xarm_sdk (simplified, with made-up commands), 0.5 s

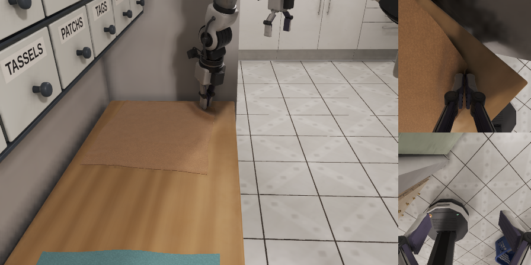R 680 -249 998, 0 0 -100, 0 -100 0, 96. L 629 147 872, 23 -3 -97, -15 -99 0, 2. Camera -99 808 1326, 66 -57 -49, -67 -75 -2
right.set_servo_cartesian([679.8, -249.1, 998.1, -180.0, 0.2, 0.0])
right.set_gripper_position(850)
left.set_servo_cartesian([629.2, 146.9, 872.4, -179.9, -13.4, -8.8])
left.set_gripper_position(19)

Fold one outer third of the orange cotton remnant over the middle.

right.set_servo_cartesian([679.2, -249.1, 998.8, -180.0, 0.1, 0.0])
left.set_servo_cartesian([610.6, 210.2, 904.7, -176.1, -9.5, -6.2])
left.set_gripper_position(6)
